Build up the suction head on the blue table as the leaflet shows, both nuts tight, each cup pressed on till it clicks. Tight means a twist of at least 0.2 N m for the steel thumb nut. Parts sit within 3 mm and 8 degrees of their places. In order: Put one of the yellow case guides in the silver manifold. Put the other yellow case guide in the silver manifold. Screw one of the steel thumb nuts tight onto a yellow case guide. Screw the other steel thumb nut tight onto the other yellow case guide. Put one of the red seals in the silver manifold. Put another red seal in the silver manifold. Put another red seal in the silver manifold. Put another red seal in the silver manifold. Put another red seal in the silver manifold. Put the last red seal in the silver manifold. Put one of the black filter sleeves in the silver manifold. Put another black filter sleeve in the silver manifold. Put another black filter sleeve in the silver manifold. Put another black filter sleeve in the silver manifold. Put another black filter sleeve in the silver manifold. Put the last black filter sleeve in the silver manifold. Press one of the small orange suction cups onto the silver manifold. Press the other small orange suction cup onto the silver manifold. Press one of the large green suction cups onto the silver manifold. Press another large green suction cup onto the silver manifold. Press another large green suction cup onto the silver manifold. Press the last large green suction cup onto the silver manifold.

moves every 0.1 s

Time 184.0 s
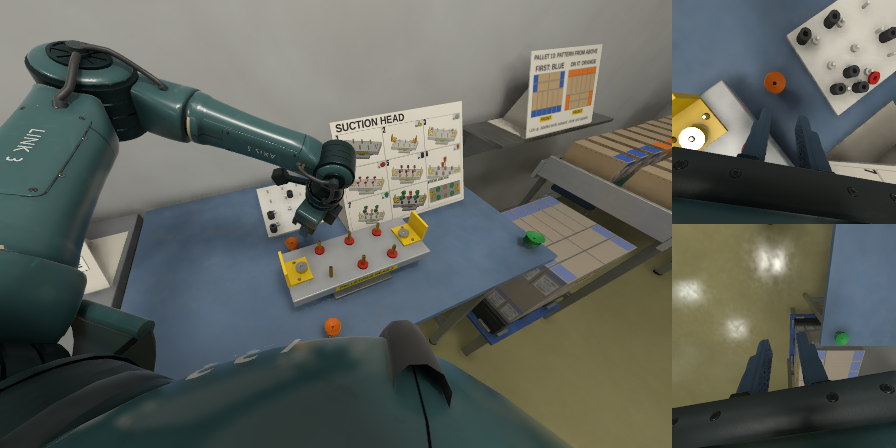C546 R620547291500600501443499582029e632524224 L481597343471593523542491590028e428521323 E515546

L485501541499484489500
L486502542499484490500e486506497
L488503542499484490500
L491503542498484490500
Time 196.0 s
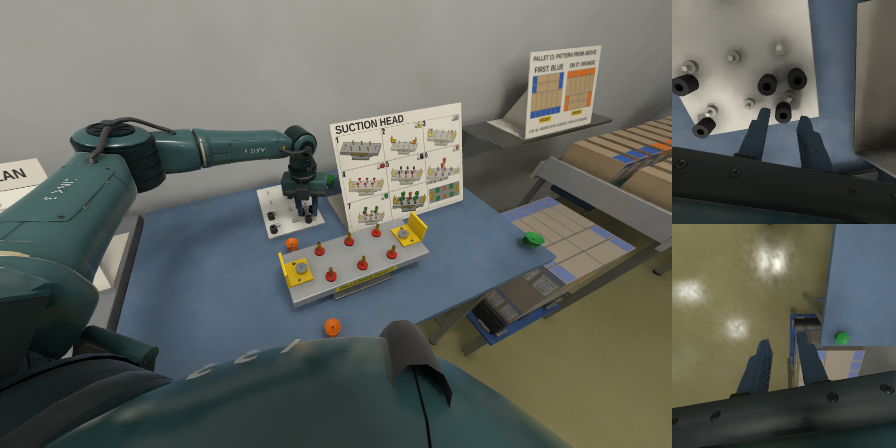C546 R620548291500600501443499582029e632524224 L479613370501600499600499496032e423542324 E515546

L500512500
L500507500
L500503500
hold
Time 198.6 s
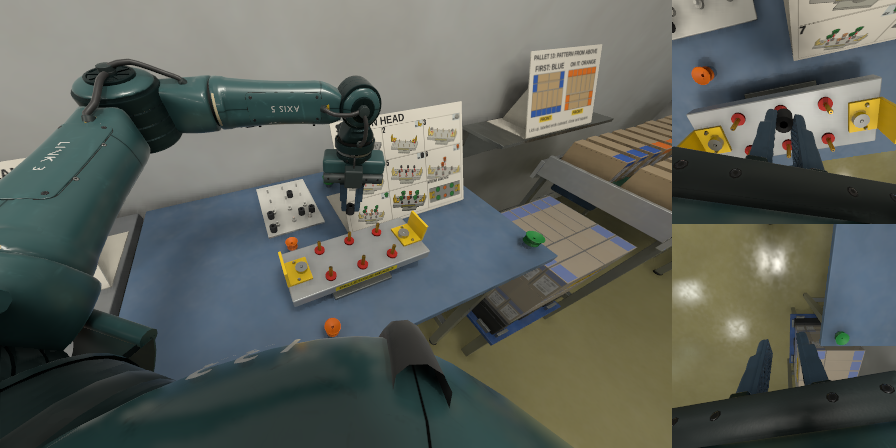C546 R620547291500600501443499582029e632524224 L508583344500600499600500496018e435526326 E515546

L549506499
L537513502
L523516503
L510515502
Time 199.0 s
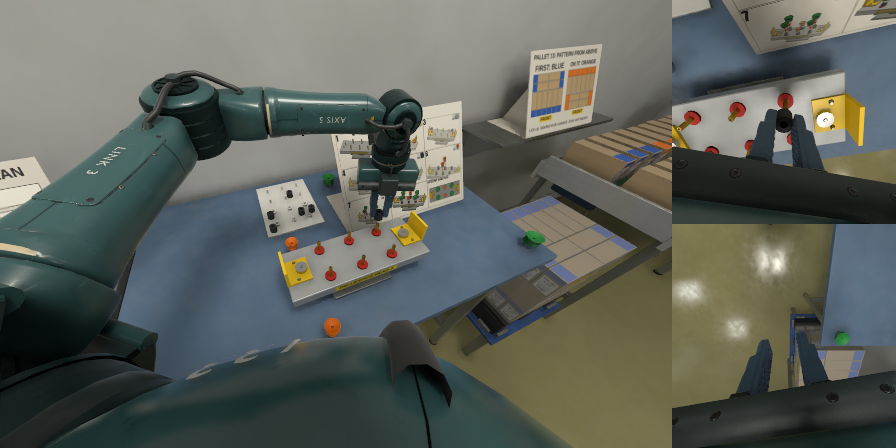C546 R620547291500600501443499582029e632524224 L525589344501600499600499496018e452529327 E515546

L503511501
L500505500
hold
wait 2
L499501500
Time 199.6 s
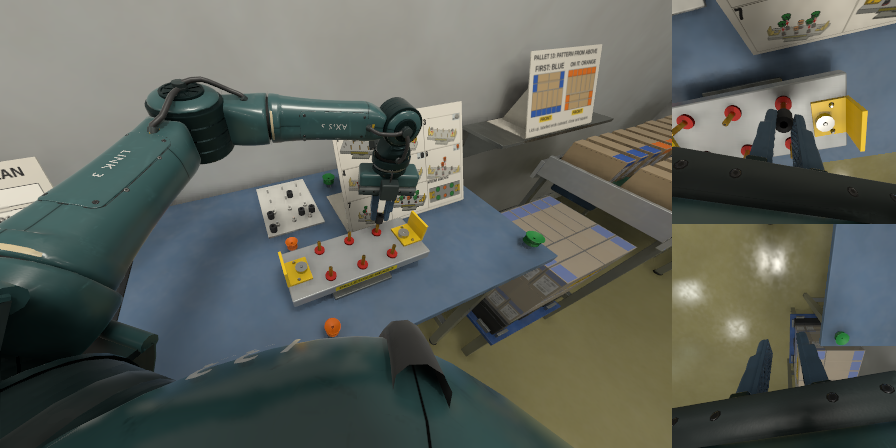C546 R620547291500600501443499582029e632524224 L525591344501600499600499495018e452530327 E515546

L499502500
L500504500e501499500
L500505500e502499500
L500505500
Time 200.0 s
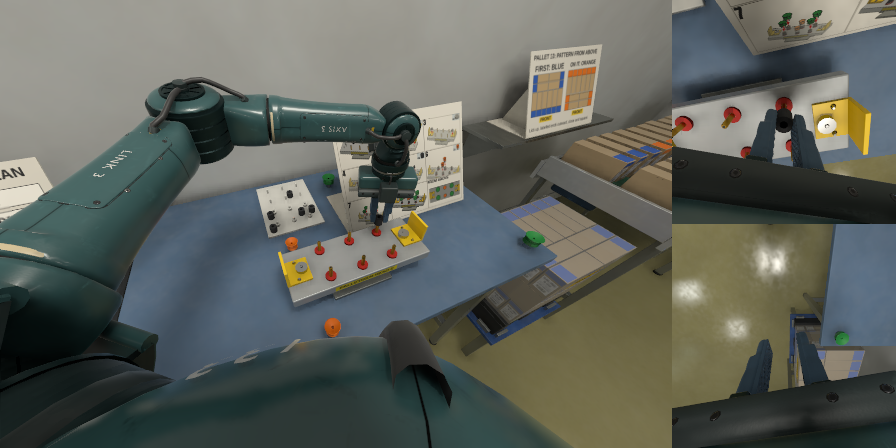C546 R620547291500600501443499582029e632524224 L525592344501600499600499496018e452530327 E515546

L500505500
L500503500
hold
hold
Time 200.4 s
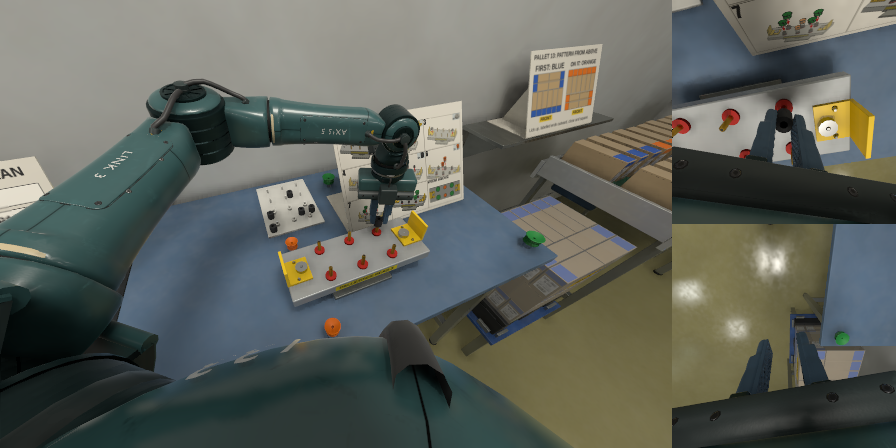C546 R620547291500600501443499582029e632524224 L525594344501600499600499496018e452531327 E515546

L500507500
L500514500
L500514500
L500510500
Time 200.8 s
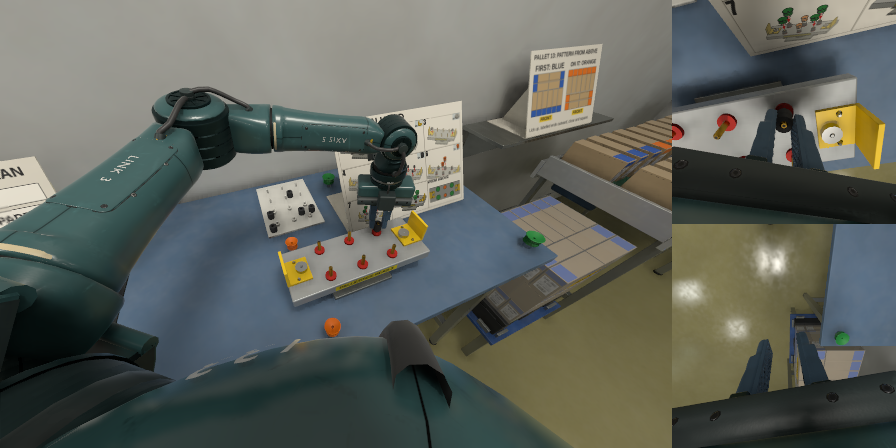C546 R620547291500600501443499582029e632524224 L525598344501600499600499495018e453533327 E515546

L500506500
L500503500500500500514
L500501500500500500511
hold
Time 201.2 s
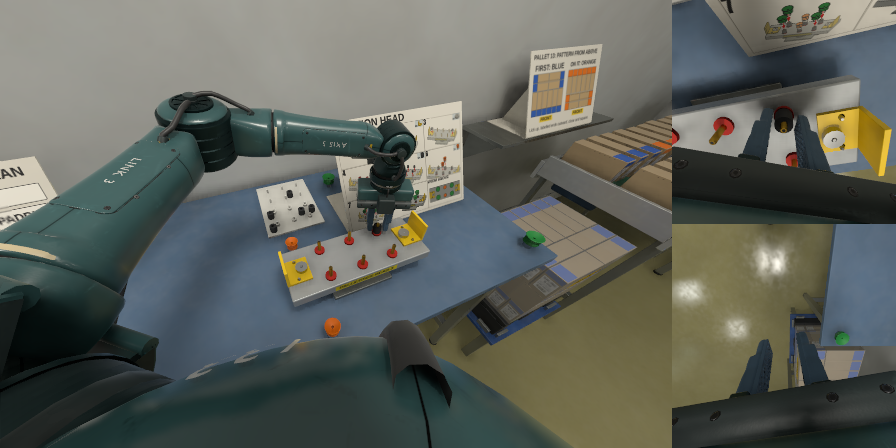C546 R620547291500600501443499582029e632524224 L525600344501600499600499496030e453534327 E515546

hold
hold
hold
L500490500
L499481500
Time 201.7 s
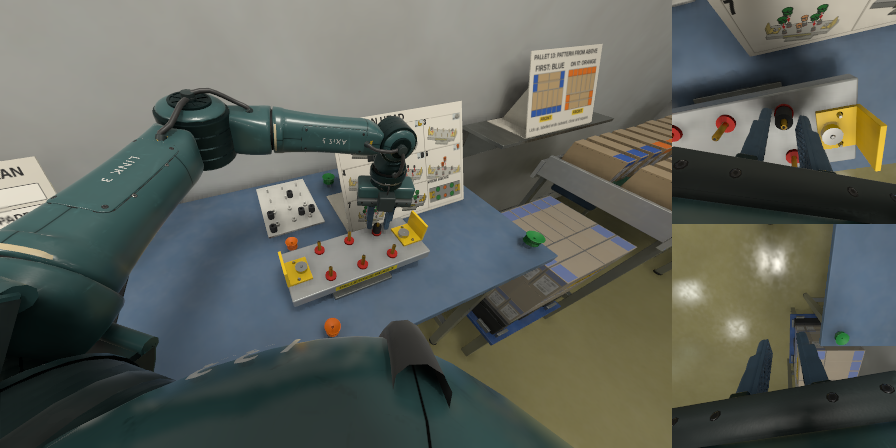C546 R620547291500600501443499582029e632524224 L525598344501600499600499495029e453533327 E515546

L495480500500496500500
L490484499500492500500
L482491499500488500500
L475496499500484500503
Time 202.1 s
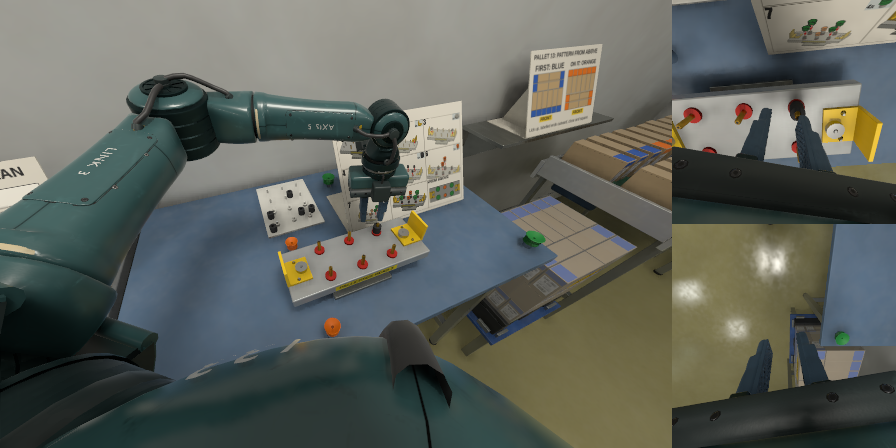C546 R620547291500600501443499582029e632524224 L519591344501600500599499510029e447529327 E515546

L472500501500482500500
L473501502500482500495
L473502504500482500500
L472501505499482500500
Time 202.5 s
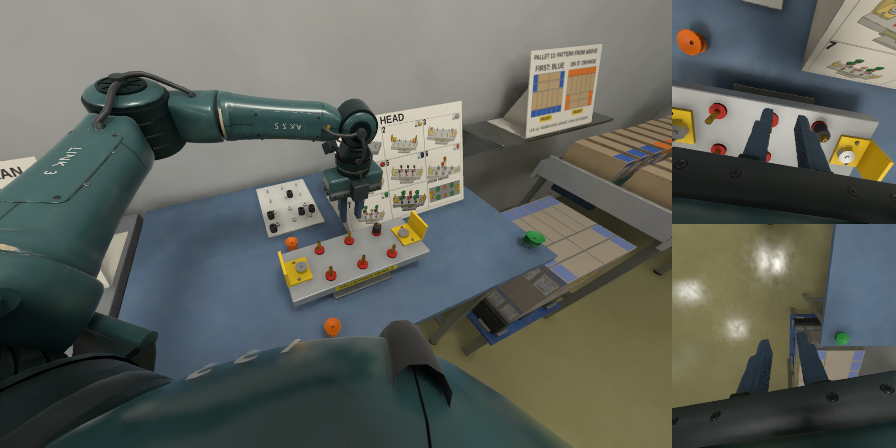C546 R620547291500600501443499582029e632524224 L507592345502600500593498537026e435529326 E515546

L473502507499482501500
L473502508500482501500
L474503510500482500500
L475503512500482500500
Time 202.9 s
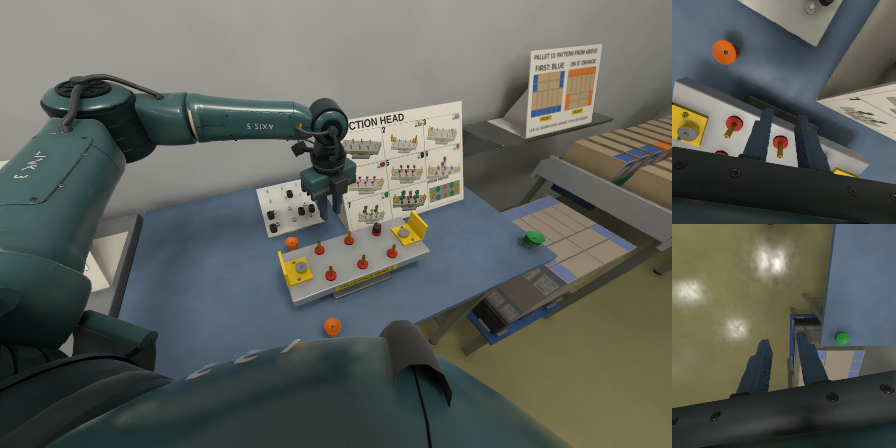C546 R620547291500600501443499582029e632524224 L496592348501600500581499559026e425529324 E515546

L475503514500482500500
L476503515500482500500e485499495
L477503516500482500500e489498496
L478503517500482500500
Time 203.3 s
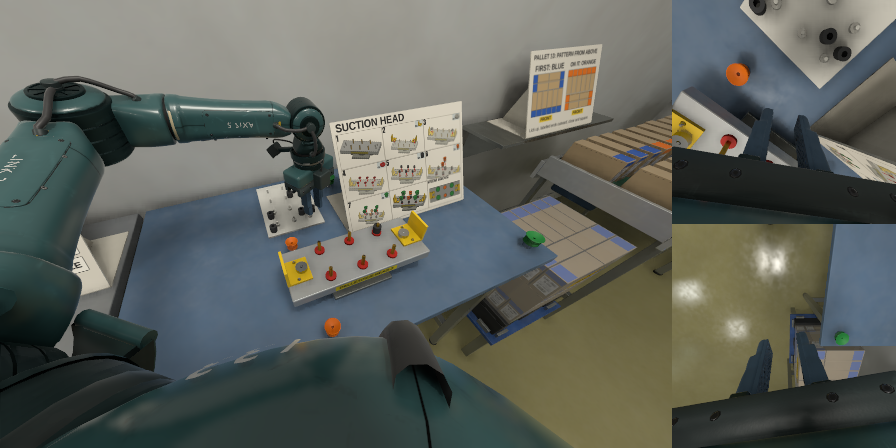C546 R620547291500600501443499582029e632524224 L484594355501600501559499581026e419529322 E515546

L479504519500482500500
L480505520500482501500
L482505521500483501500
L484506522500482500500
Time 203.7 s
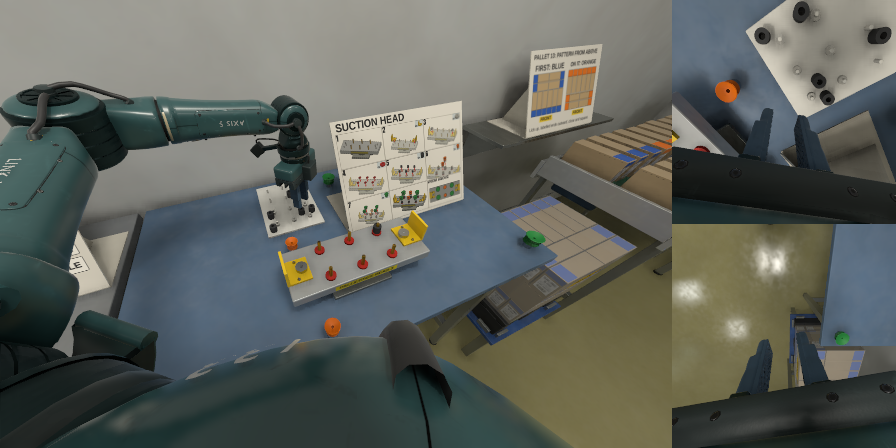C546 R620547291500600501443499582029e632524224 L476596364501600500535499594026e416530321 E515546

L487507523500482500500
L490510524500482500500
L494513523500482500500
L498517519501483500500
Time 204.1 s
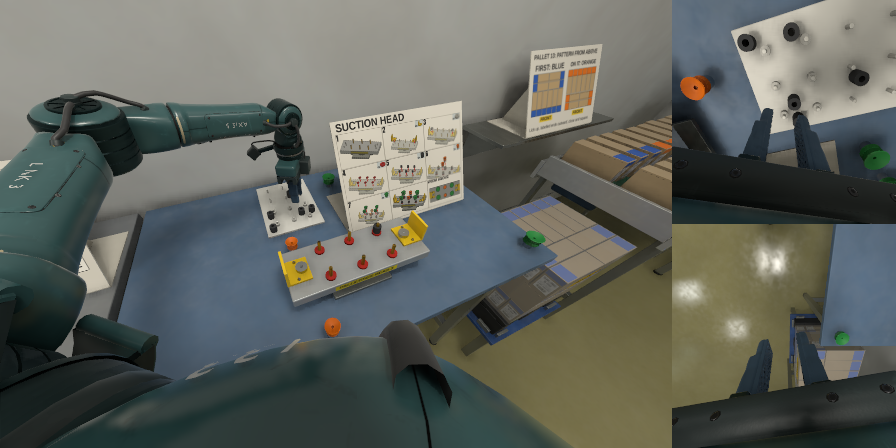C546 R620547291500600501443499582029e632524224 L472600373501600500511500599026e419533322 E515546

L502519513501484500500
L503519507500486500500
L502515504500490500500
L501510501501494500500
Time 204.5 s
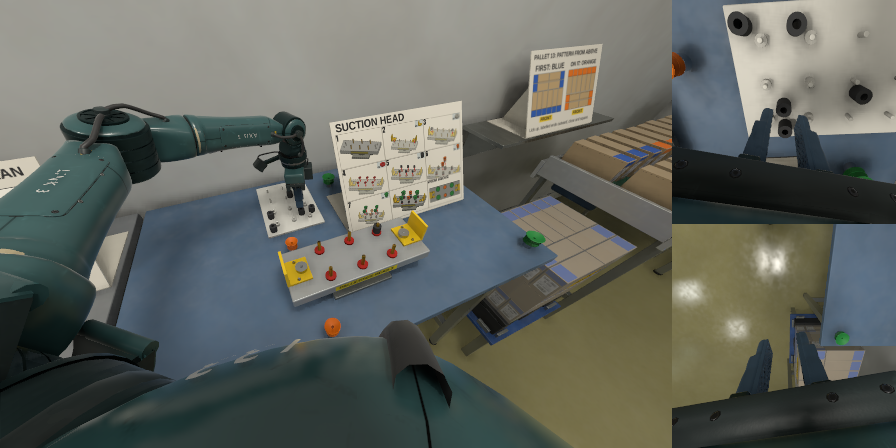C546 R620547291500600501443499582029e632524224 L473608377501600500489500599026e423537324 E515546

L500504500501497500500
L500501500500499500500
hold
hold
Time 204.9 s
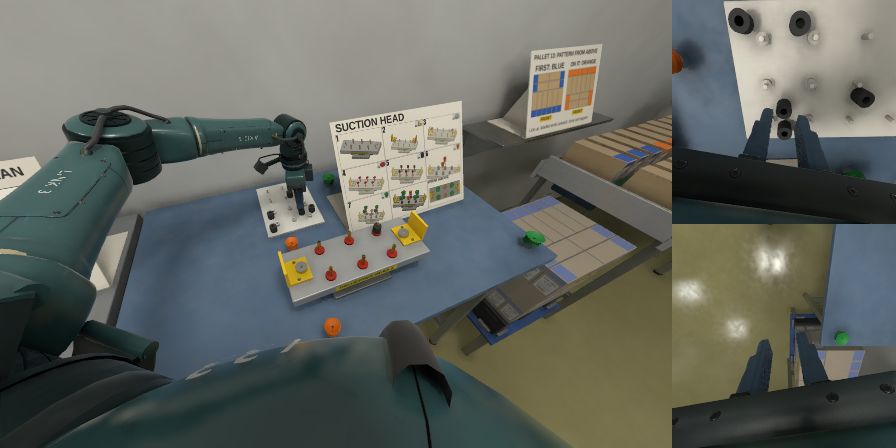C546 R620547291500600501443499582029e632524224 L473609377500600501487499599026e423538324 E515546

L500508500
L500516500
L500517500
L500512500
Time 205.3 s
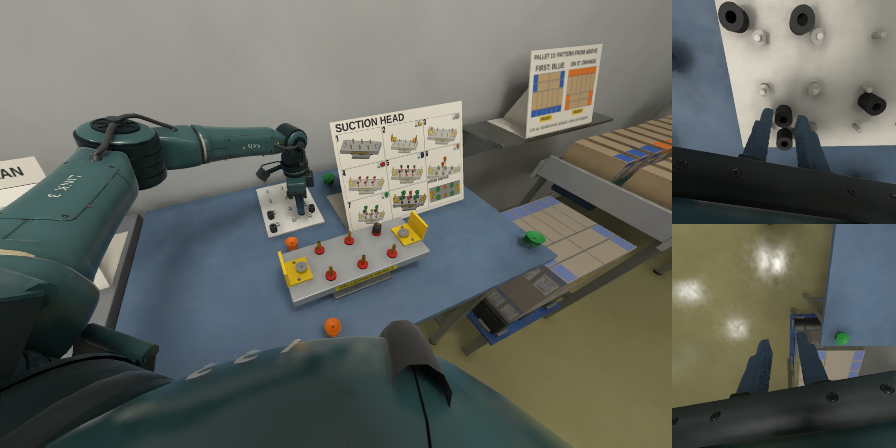C546 R620547291500600501443499582029e632524224 L473615377500600501487499599026e424540324 E515546

L500507500
L500504500
hold
hold
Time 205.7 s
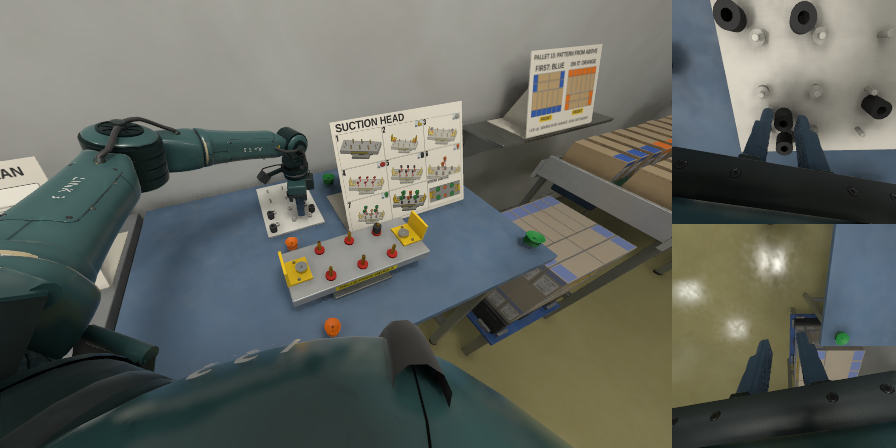C546 R620547291500600501443499582029e632524224 L473616377501600501487499599026e424541324 E515546

L500500500500500500474
hold
hold
hold
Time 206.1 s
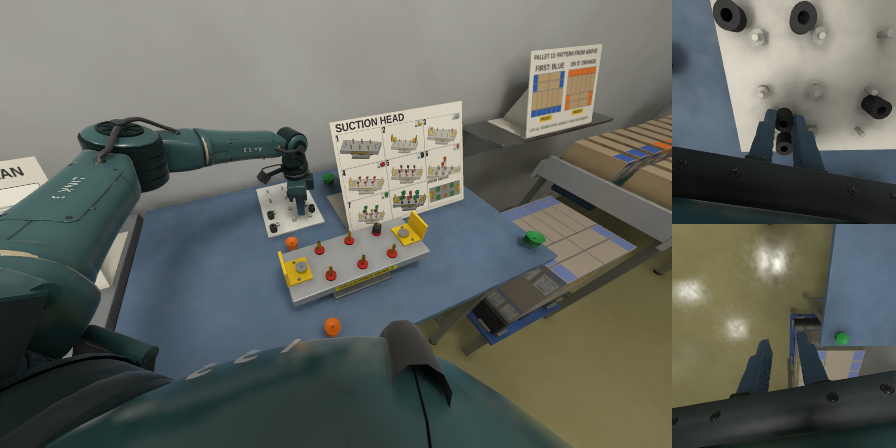C546 R620547291500600501443499582029e632524224 L473616377501600501487499599019e424541324 E515546

hold
hold
L500490500
L500478500
L500464499500504500500
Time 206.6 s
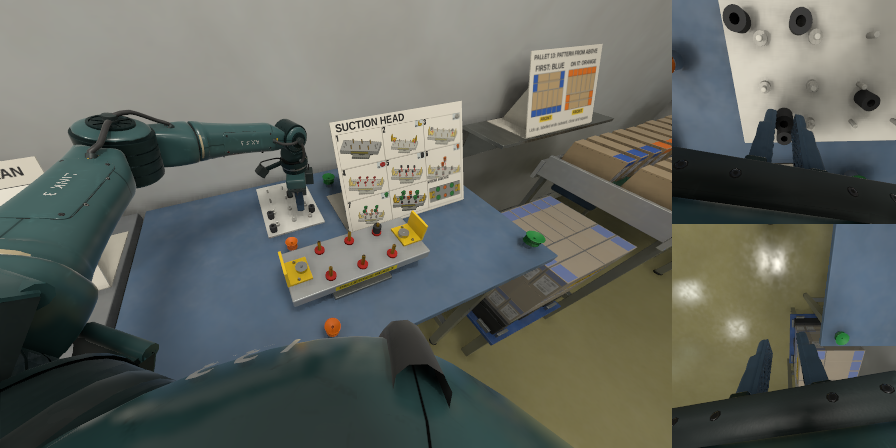C546 R620547291500600501443499582029e632524224 L473610377500600501488499599019e424539324 E515546

L502454498500508500500
L509451493500511500500
L517454486500512501500e501476498
L526462478499512501500e506478499
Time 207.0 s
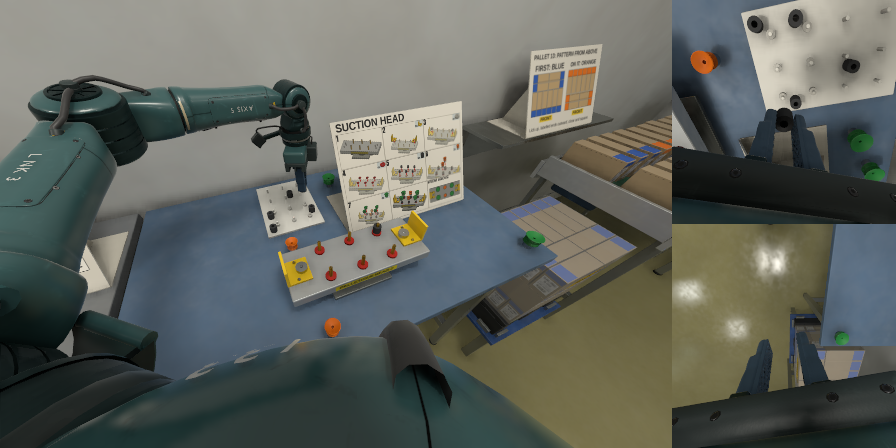C546 R620547291500600501443499582029e632524224 L478589373500600501505498600019e422530323 E515546

L532471471499512500500e508483500
L537481467499512500500
L540486466500513500500
L542491465500513500500
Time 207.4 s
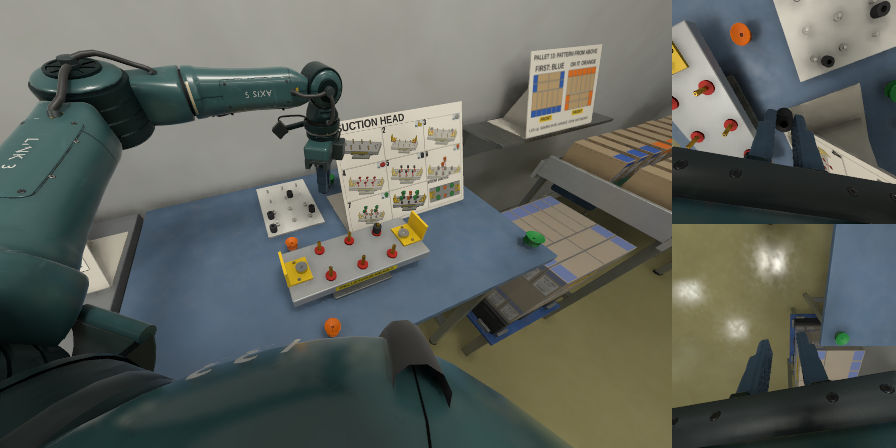C546 R620547291500600501443499582029e632524224 L495581358500600501524499597019e428524324 E515546

L542493465500512499500
L542497464499512499500
L541499464499513500500
L542500465500513500500
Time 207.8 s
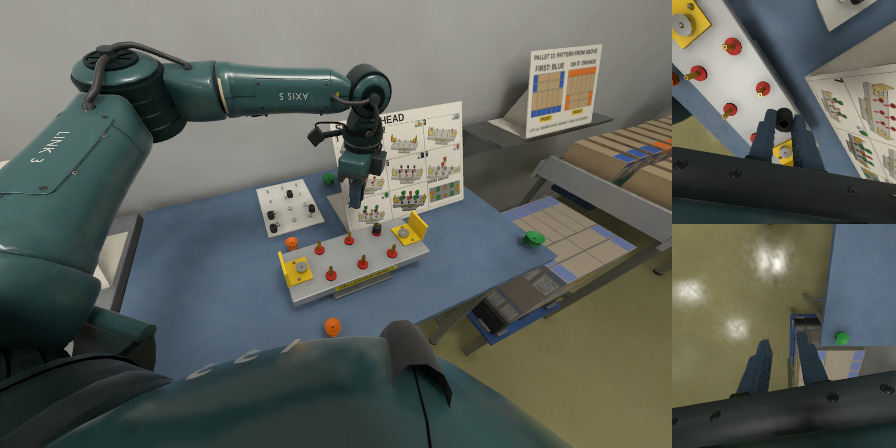C546 R620547291500600501443499582029e632524224 L513580343500600500542499591019e439522325 E515546

L542502465500512500500
L540507466500512500500
L536513469500512499500
L525519479500509499500
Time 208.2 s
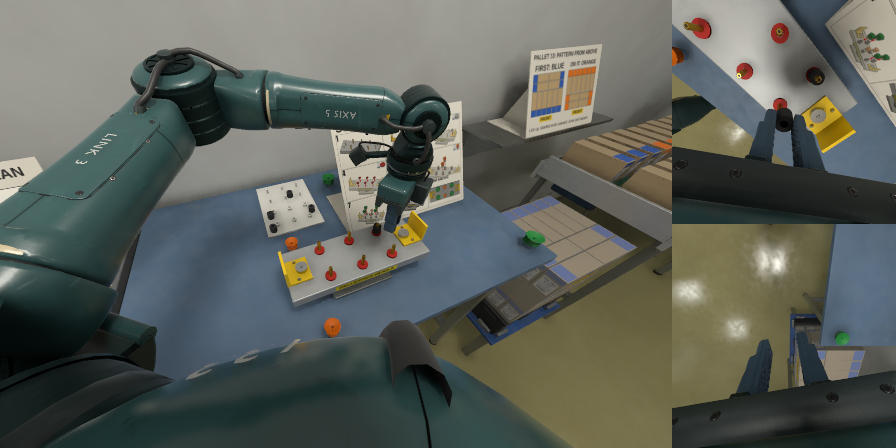C546 R620547291500600501443499582029e632524224 L530584329501600501558499582019e454523325 E515546

L513523489500506499500
L504519496499504500500
L501512499
L500506500500500500500
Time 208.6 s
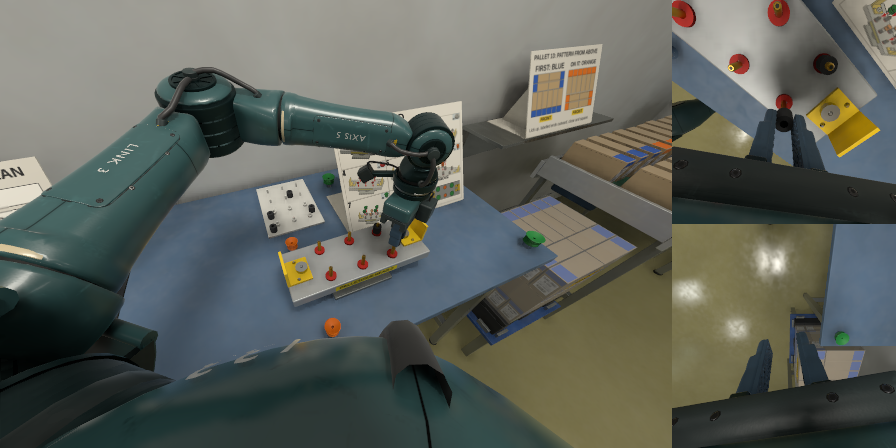C546 R620547291500600501443499582029e632524224 L532591327501600500561500579019e458527326 E515546

hold
hold
hold
L500501500
L500502500
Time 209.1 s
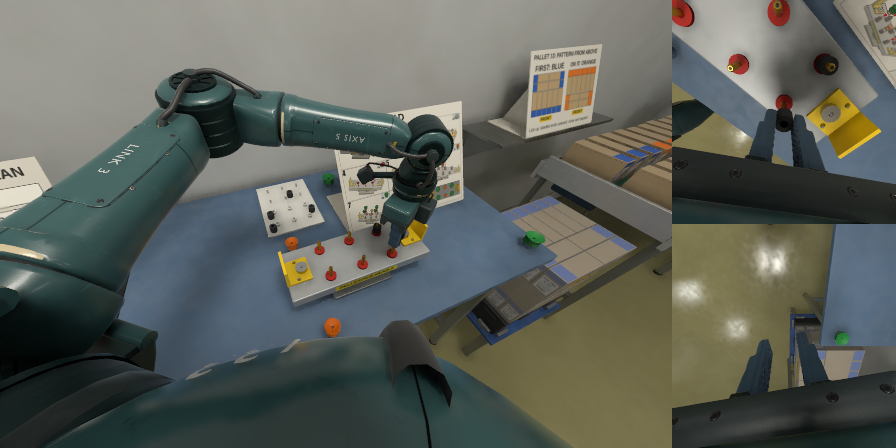C546 R620547291500600501443499582029e632524224 L532591327501600500561499579019e458527326 E515546

L499503500
L500504500
L500505500
L500505500
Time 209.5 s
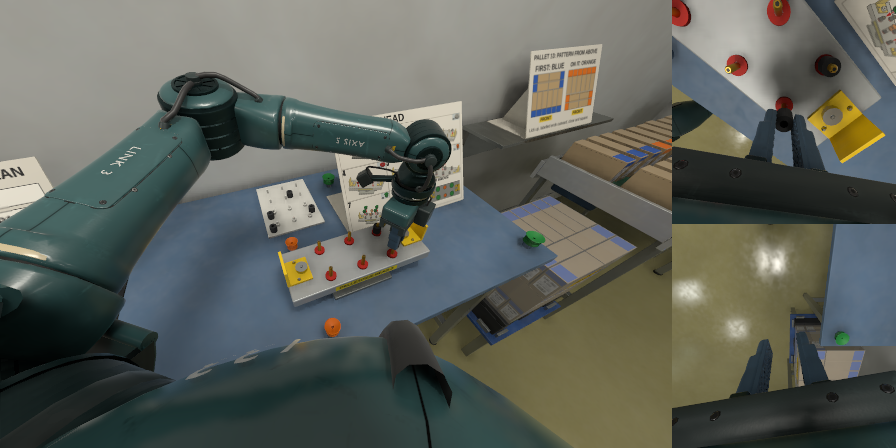C546 R620547291500600501443499582029e632524224 L532593327501600500561499579019e458528326 E515546

L500503500
hold
hold
L500507500
